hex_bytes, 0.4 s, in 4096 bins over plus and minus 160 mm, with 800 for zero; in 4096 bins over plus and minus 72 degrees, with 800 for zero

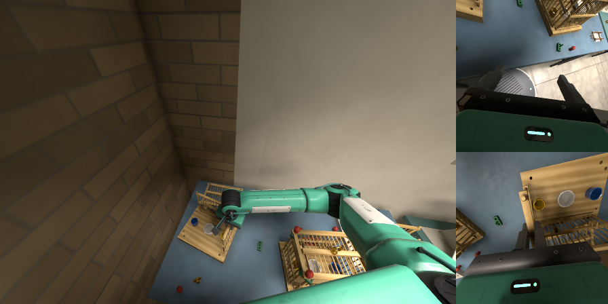R 8 697 309, -2 100 3, -91 -3 42, 11. L -26 724 -27, 60 69 41, 75 -32 -57, 110. Base. Head -10 40. Camera 892, 0 65 76, 100 0 0

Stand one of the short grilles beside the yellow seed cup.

8077F988D800800800BDE800800800800800800000800800800800800
